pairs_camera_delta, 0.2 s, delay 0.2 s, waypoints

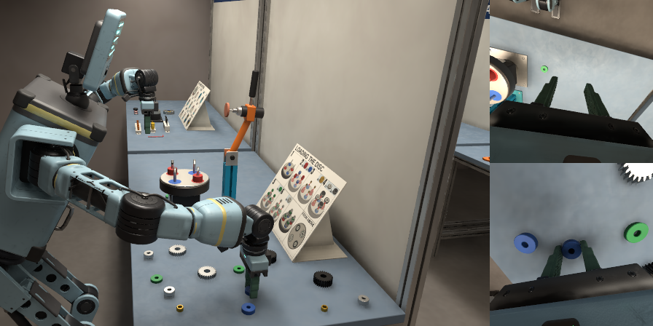R 18 348 1179, -6 95 32, -27 -33 91, 35. L -401 -140 1760, -6 94 32, -27 -33 91, 52. Base. Camera 719, 6 -95 -32

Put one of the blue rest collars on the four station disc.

R: position x=+1 y=-19 z=-6 rotation rx=+0.1 ry=+0.0 rz=-0.1 grip=-35 | L: rotation rx=-0.1 ry=-0.2 rz=-0.2 | base forward=+0 left=+0 turn_left=+0.0
